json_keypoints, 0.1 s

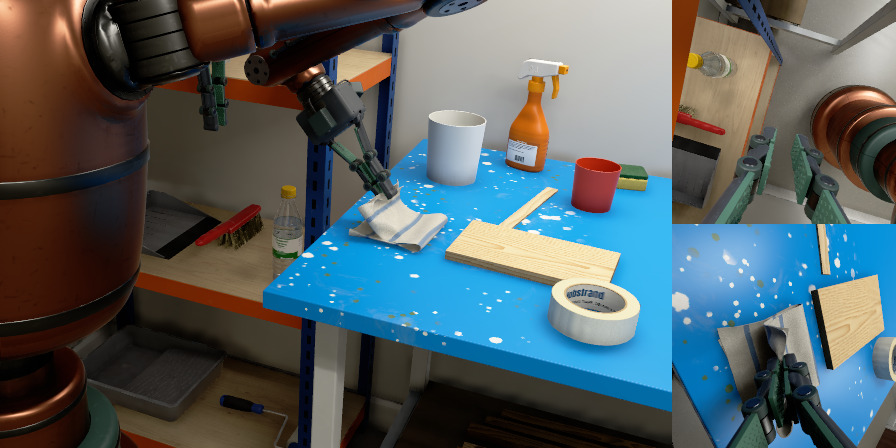R 427 -421 62, -4 -67 -74, -4 -74 67, 3. L 439 -97 135, 6 -4 -100, -100 -3 -6, 20. Camera -709 -777 522, 85 33 -41, 38 -92 5
{"right": {"points": [431.4, -340.8, 151.0, 427.6, -413.0, 54.5, 426.8, -429.7, 69.8]}, "left": {"points": [432.0, -91.6, 255.0, 418.7, -97.1, 134.2, 458.9, -95.9, 136.4]}}

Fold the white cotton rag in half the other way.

{"right": {"points": [432.0, -315.3, 120.6, 428.1, -393.5, 29.1, 427.3, -407.5, 43.3]}, "left": {"points": [431.8, -91.7, 255.0, 418.4, -97.4, 134.2, 458.6, -96.1, 136.4]}}
